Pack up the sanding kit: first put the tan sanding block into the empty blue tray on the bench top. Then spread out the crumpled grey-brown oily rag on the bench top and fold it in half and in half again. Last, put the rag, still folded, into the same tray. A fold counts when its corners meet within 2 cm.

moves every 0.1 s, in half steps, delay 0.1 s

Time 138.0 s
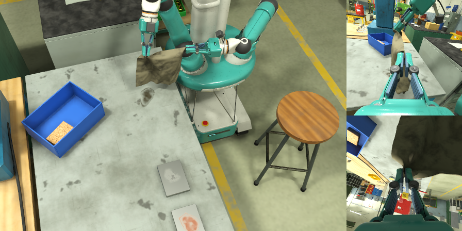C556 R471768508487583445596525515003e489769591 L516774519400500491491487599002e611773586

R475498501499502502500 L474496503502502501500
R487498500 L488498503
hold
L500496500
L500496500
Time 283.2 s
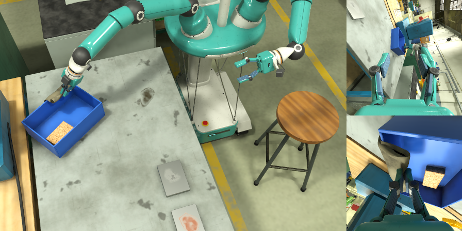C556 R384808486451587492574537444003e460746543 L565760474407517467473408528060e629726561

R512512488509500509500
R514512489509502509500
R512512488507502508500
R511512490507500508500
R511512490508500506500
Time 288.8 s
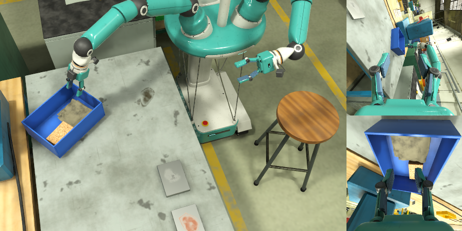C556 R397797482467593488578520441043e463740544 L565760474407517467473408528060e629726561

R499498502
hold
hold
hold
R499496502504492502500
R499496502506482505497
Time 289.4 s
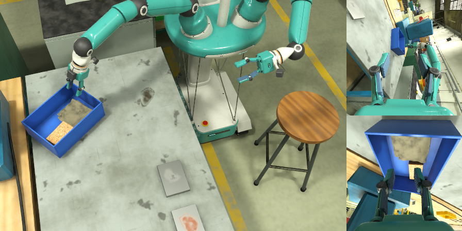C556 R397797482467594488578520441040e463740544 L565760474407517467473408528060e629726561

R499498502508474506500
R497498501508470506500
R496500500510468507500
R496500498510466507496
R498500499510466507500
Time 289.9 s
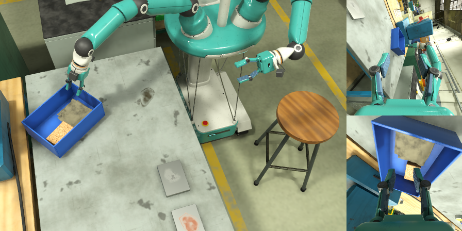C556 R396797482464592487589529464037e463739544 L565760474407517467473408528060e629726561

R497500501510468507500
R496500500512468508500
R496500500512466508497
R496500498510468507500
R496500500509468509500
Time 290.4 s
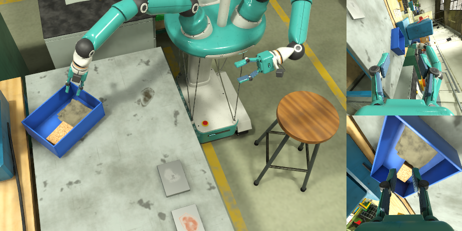C556 R395799482463591485593537497030e463738545 L565760474407517467473408528060e629726561

R496500500511468510500
R498500499512468508496
R499502497512468508500
R496504498512468508500
R496504500512468508500
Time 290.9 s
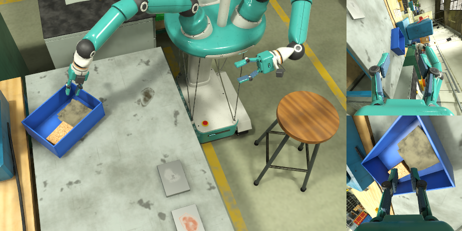C556 R395800481460590482585543530026e464737546 L565760474407517467473408528060e629726561

R496502500511468510497
R494502499511468510507
R494502499511468510500
R494504499513468510500
R496506500514470509496
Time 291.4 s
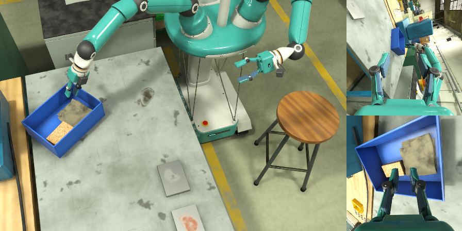C556 R393801480458589480567545559023e463737546 L565760474407517467473408528060e629726561

R496508498514470509500
R495506497511468510500
R495508497511468510500
R494508499513470510500
R494510499513470510500
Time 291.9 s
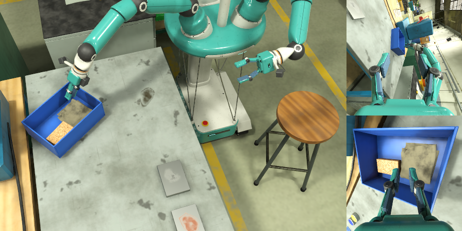C556 R392804480457587477541542581019e463738546 L565760474407517467473408528060e629726561

R494510499513468510500
R493508501515468511500
R491508500513470510500
R492512498513470510500
R493514497513470510500
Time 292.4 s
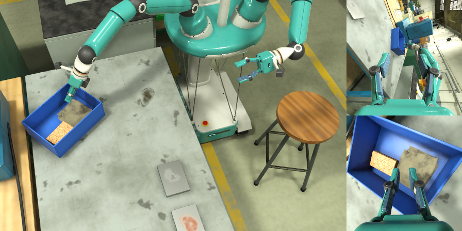C556 R390808479455586475511533594019e462739546 L565760474407517467473408528060e629726561

R495514497515470511500
R493512497515470511500
R493510497513470510500
R493510497513470510500
R493512497515470511500
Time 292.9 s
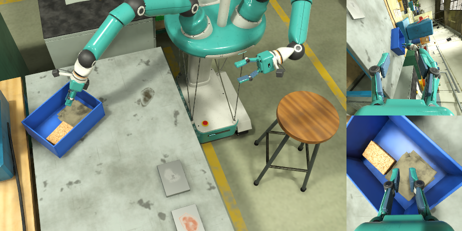C556 R388812478453584473480519596019e460742545 L565760474407517467473408528060e629726561

R490514498514470513500
R488514497514470513500
R488516497513472510500
R483520494509478509500
R480524491503486508500
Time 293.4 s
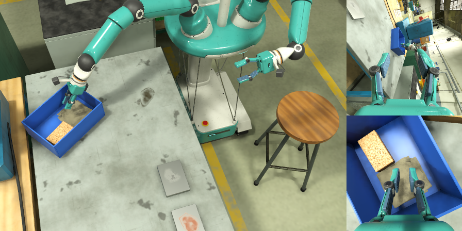C556 R385817476452583471452503588019e459746545 L565760474407517467473408528060e629726561

R480522491499492506500
R481520493
R486516496496500503500
R490510498
R494504499
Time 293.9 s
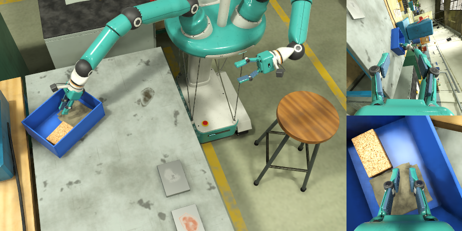C556 R381824474450580468446500584019e457754543 L565760474407517467473408528060e629726561

hold
hold
hold
R496496500500500500504
R491498500499502502503
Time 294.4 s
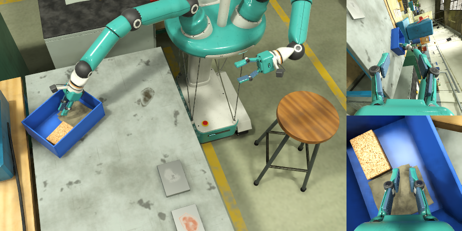C556 R380825474450580467446500584019e456755542 L565760474407517467473408528060e629726561

R488500503499504502500
R484500506499504502504
R483502503499506502500
R486504502500508500503
R487504500499508502500
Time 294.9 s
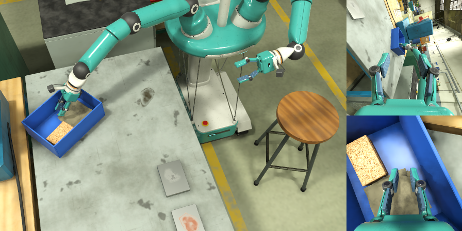C556 R376826474447579469450500586025e455759542 L565760474407517467473408528060e629726561

R487506500499506502500
R489504499497506501500
R491506500499506502500
R493504501500504500500
R496502500500504500504
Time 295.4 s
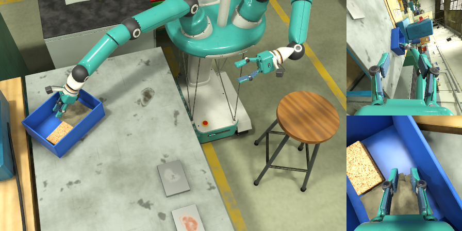C556 R373828474445578472455500589025e455766540 L565760474407517467473408528060e629726561

hold
hold
hold
R499496502500500500497
hold
hold
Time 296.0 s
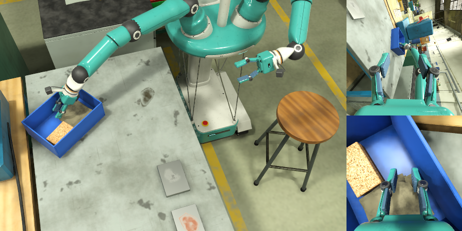C556 R372829474444578473456500590029e455768540 L565760474407517467473408528060e629726561

R502500501
R502506501
R499508502
R498508504
R501506503
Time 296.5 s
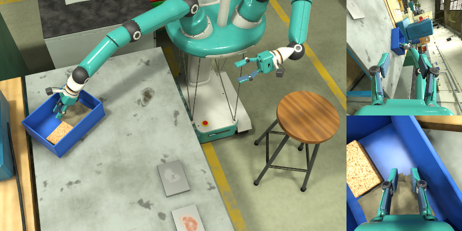C556 R373830474444578473456500590026e455769540 L565760474407517467473408528060e629726561

R503506504
R501506503
hold
R497500501
hold
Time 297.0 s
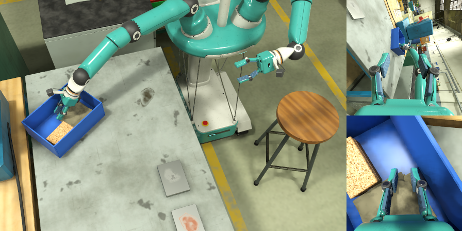C556 R373833475444578473456500590026e455770540 L565760474407517467473408528060e629726561

hold
R502498501
hold
hold
hold
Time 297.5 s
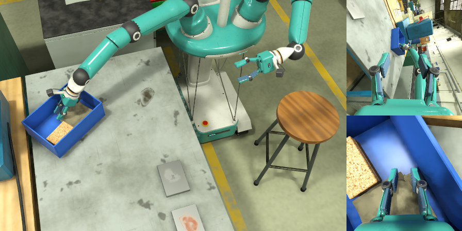C556 R373833475444578473456500590026e455770540 L565760474407517467473408528060e629726561

R499498502
R499500502
hold
R499500502
R499502502
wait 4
R500504500500500500496
R499502502
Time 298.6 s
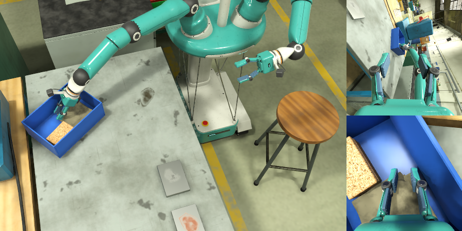C556 R373833475444578473456500590026e455770540 L565760474407517467473408528060e629726561

R500502504
hold
R500504504501500498497
R497502505
R497502505
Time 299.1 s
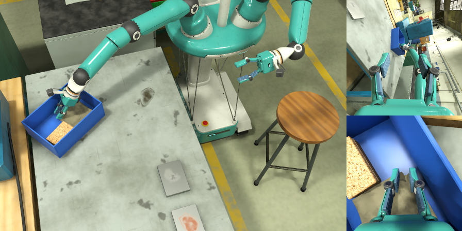C556 R372833475444578472456500590019e455770540 L565760474407517467473408528060e629726561

R498502504500500500500
hold
hold
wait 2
R498502504501500498495
R497502505
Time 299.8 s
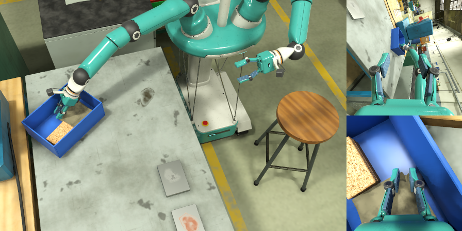C556 R372833475444578472456500590019e455770540 L565760474407517467473408528060e629726561

R498502508
R499502506500500500500
hold
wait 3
R499496502
R497492501
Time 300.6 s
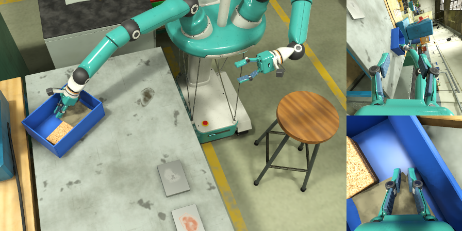C556 R372833476444578472456501590014e454769541 L565760474407517467473408528060e629726561

R498486499
R500482500
R500478500
R502480501
R503480499
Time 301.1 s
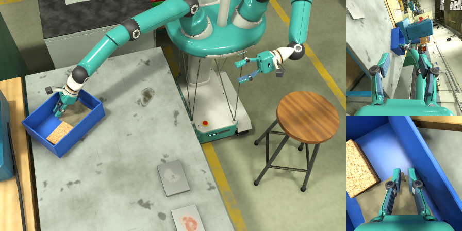C556 R372830476444578472456500590014e454768541 L565760474407517467473408528060e629726561

R504478497
R506478496
R511482496
R514484498501500498500
R513486500
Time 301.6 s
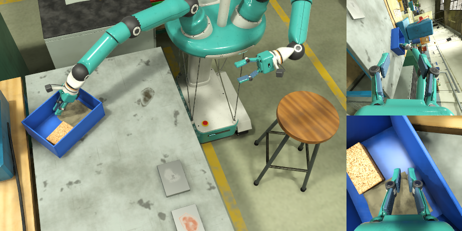C556 R374825475444578472456500590014e456762541 L565760474407517467473408528060e629726561

R515488501501500498500
R515486501
R513488502503500499500
R513490502
R511494501501500498500
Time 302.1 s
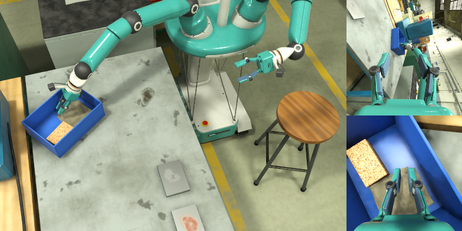C556 R377823475445579473456500590014e457757541 L565760474407517467473408528060e629726561

R507494499
hold
hold
hold
R496498500500502500509
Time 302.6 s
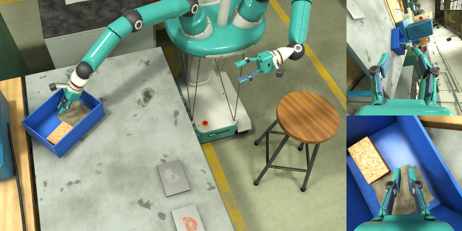C556 R379822474446580474456500590014e457756541 L565760474407517467473408528060e629726561

R490500498500502500515
R486504498499500502500
R483506499
R482506500
R484508501499500502500
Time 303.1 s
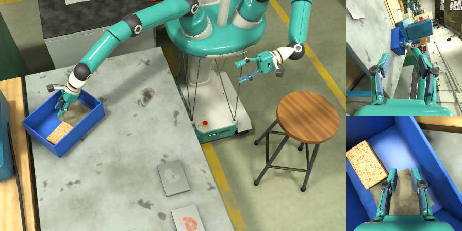C556 R376824474445579474456499590029e457761540 L565760474407517467473408528060e629726561

R486510502
R486510502
R490512502499500502500
R493510501
R495506502
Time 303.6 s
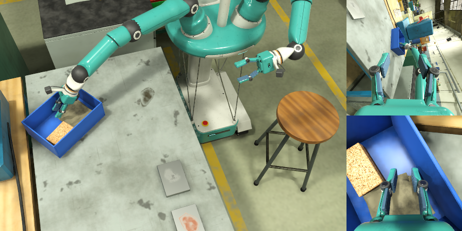C556 R372828474444578473456499590029e455769539 L565760474407517467473408528060e629726561

R495504502
hold
hold
hold
hold
R501500503
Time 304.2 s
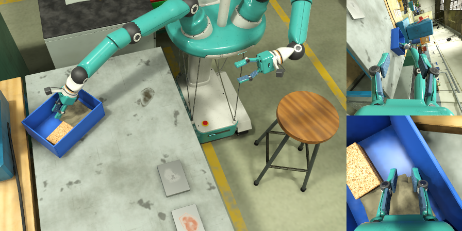C556 R372829474444578473456499590029e455771539 L565760474407517467473408528060e629726561

R501506503
R500510504
R500510504
R501508503
R501506503
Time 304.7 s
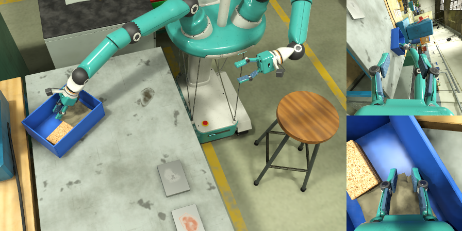C556 R372832475444578473456499590029e455771539 L565760474407517467473408528060e629726561

hold
hold
hold
R501498503
hold
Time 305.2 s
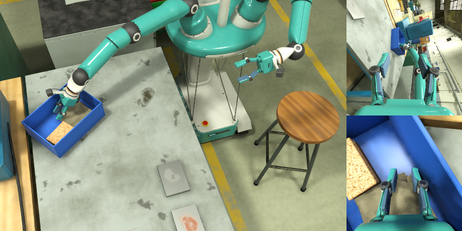C556 R372833475444578473456499590029e455771540 L565760474407517467473408528060e629726561

R500500500
hold
R500502500
hold
hold
R499502502
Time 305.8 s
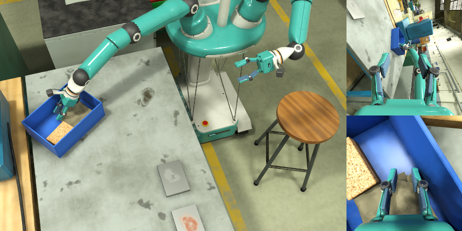C556 R372833475444578473456500590029e455771539 L565760474407517467473408528060e629726561

R499502502500500500496
R498502504
R497502505500500500496
hold
R500502504501500498495
R500502504
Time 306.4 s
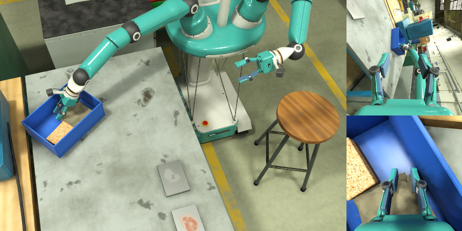C556 R372833475443578473456500590025e455770540 L565760474407517467473408528060e629726561

R497502505
hold
R500504504
hold
hold
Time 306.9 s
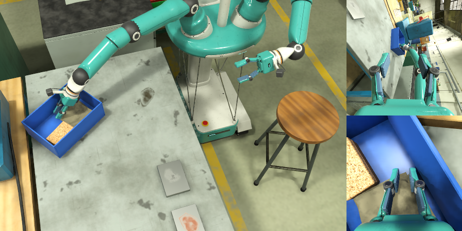C556 R372833475444578473456500590020e454770540 L565760474407517467473408528060e629726561

hold
hold
R499504502500500500496
R498502504
R499502506
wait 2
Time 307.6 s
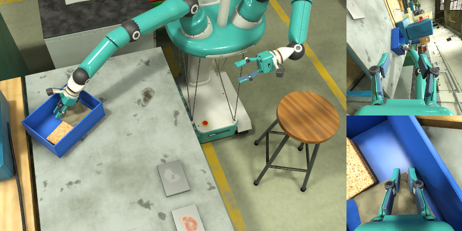C556 R372833476443578472456500590016e454769540 L565760474407517467473408528060e629726561

hold
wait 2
R499496502
R497494501
R498490499
R501484498
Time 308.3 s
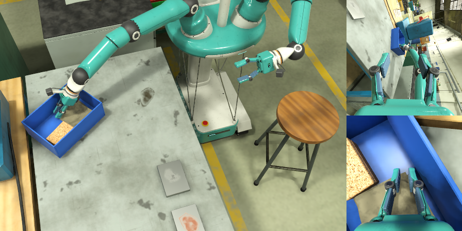C556 R371833476444578473456500590016e454770540 L565760474407517467473408528060e629726561

R503478499
R503480499
R504482497
R505482498
R507482499501500498500
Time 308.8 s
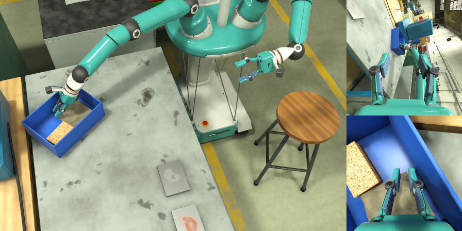C556 R372828475444578473456500590016e455766540 L565760474407517467473408528060e629726561

R509482500
R509482500
R511484501501500498500
R511484501
R513488500501500498500
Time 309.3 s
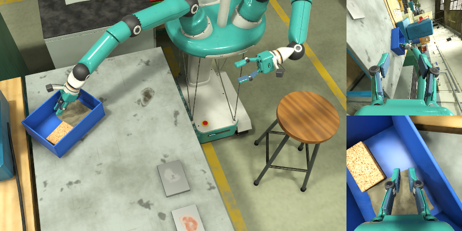C556 R375825475445579473456500590016e456762540 L565760474407517467473408528060e629726561

R513488500
R514490502501500498500
R513490502
R511490501
R508494502
